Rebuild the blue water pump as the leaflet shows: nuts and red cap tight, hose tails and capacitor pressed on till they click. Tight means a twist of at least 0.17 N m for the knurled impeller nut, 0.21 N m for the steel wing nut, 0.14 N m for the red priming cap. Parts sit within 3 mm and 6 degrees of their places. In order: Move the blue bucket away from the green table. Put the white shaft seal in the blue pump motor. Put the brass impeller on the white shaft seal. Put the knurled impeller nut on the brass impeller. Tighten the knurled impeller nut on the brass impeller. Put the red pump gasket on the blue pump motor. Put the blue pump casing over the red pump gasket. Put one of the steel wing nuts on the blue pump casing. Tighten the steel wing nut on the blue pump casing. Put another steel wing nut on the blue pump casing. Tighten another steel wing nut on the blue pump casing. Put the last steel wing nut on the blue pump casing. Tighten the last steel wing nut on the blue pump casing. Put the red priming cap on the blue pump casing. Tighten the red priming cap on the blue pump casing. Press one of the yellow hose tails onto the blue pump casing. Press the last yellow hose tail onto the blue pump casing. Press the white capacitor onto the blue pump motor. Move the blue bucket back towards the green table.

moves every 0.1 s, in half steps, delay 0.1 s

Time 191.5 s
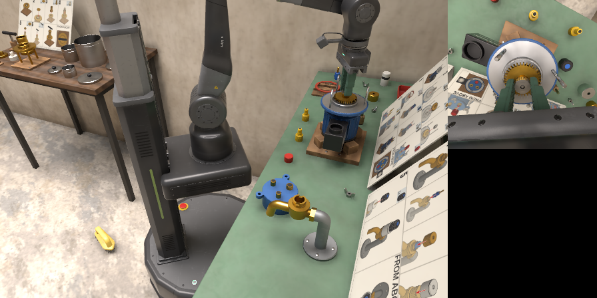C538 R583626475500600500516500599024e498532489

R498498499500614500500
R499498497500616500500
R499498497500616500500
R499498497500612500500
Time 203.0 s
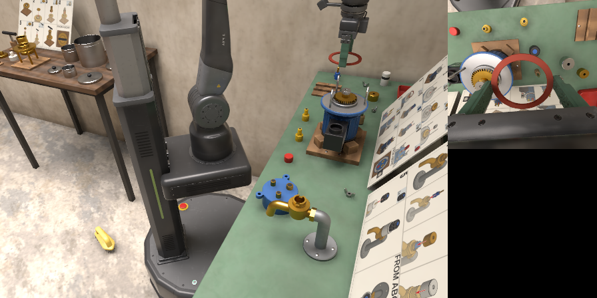C538 R586608493501600501541499591094e494531491

R486518403
R491558432
R497582465
R500582487
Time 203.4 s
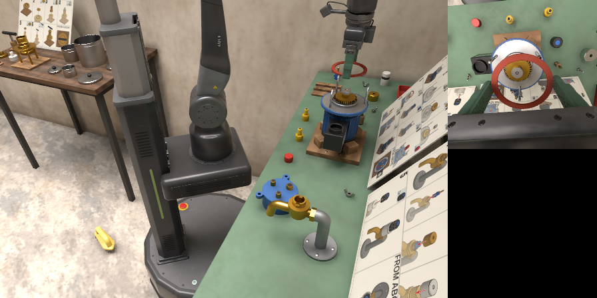C538 R583614476500600501542499591094e496532489

R499566496
R498548499
R497532501
R497516501
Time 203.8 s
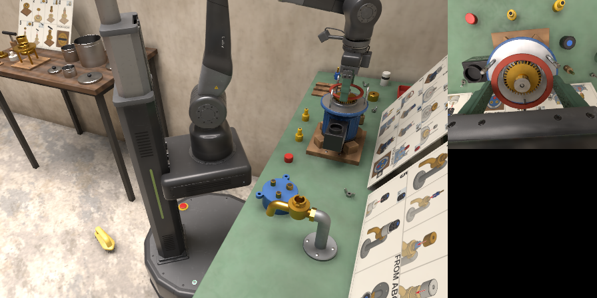C538 R583628475499600500542500591094e500532489

hold
hold
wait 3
R499500502
hold
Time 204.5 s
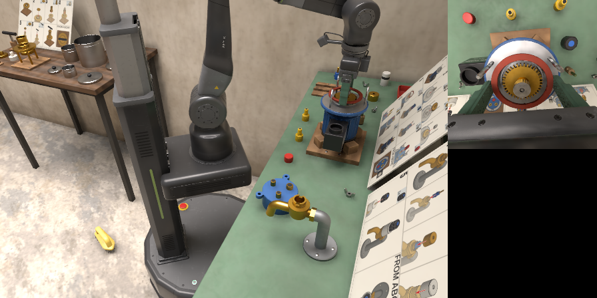C538 R583629475500600500542500591094e500532489

hold
hold
R500500500
R498504499
R498508499
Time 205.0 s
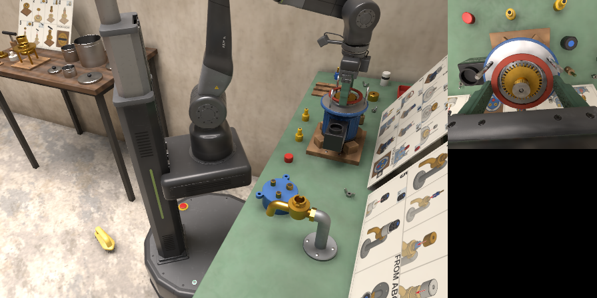C538 R583629475500600500542500591094e500532489

R498510499
R500510500
R498510499
R498510499
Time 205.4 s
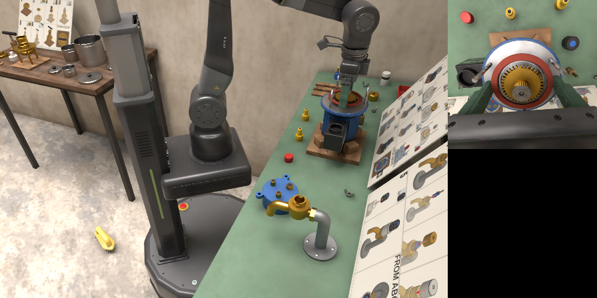C538 R583632475500600500542500591094e501532489

R497510501
R497510501
R497508501
R498504499
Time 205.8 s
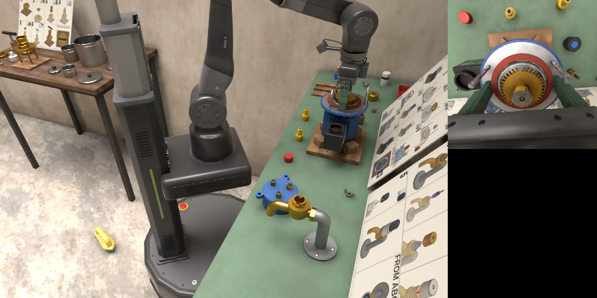C538 R583634475500600500542500591094e502533489

hold
hold
R500500500500500500500
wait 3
R498500499500500500514
R498500499500500500510
hold
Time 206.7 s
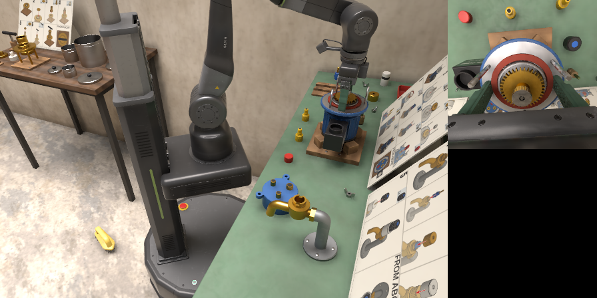C538 R583634475500600500542500591095e502533489

hold
R500496500
R497484501
R498464499
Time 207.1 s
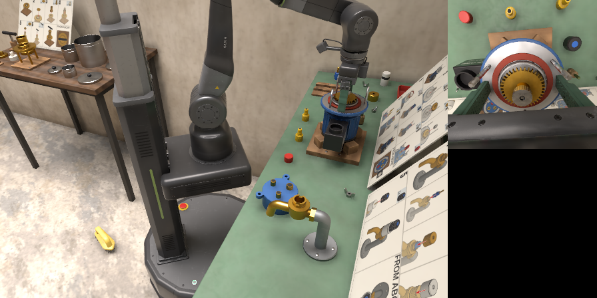C538 R583632475500600500542500591104e501532489

R497438495
R493420483
R484418454
R476434427500496500500
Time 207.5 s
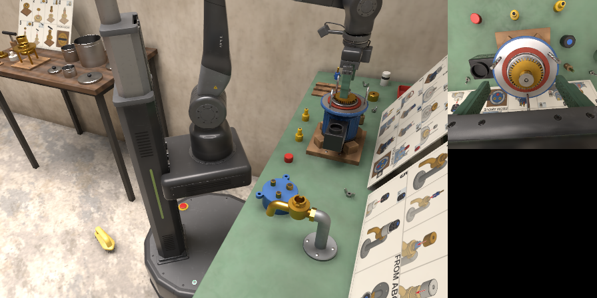C538 R581617470500600500542500591104e495531488

R471478404500486500500
R465518391500478500506
R454542392499472502500
R441548398497468501500
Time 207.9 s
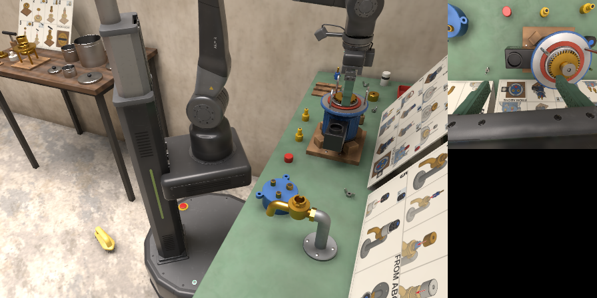C538 R574618448500600501528499596104e494531485

R428550406498468499500
R419550414498468499500
R409548425498468499500
R402548435497468501500
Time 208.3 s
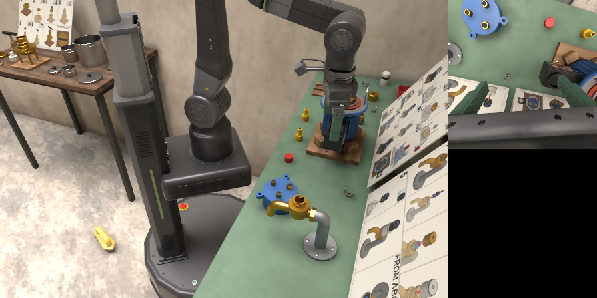C538 R557628429501600501504499600110e492531482

R397550442497468501500
R401554448497470501500
R416558455497478501500
R432560462499486502500
